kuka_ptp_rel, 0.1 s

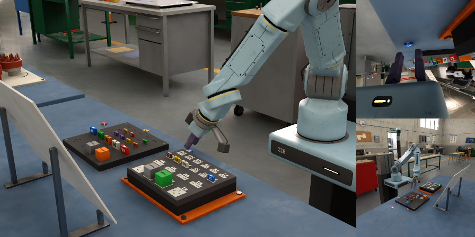R joints -31 41 -45 126 -17 12 80, 493 -118 33, 16 -51 -85, 95 31 0, 26. Torso joints 510. Base. Camera 1204 792 537, -56 -75 -35, -80 60 -2

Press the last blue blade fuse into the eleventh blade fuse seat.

PTP_REL {A1 0.26, A2 0.70, A3 0.22, A4 -0.09, A5 0.49, A6 -0.40, A7 0.45}
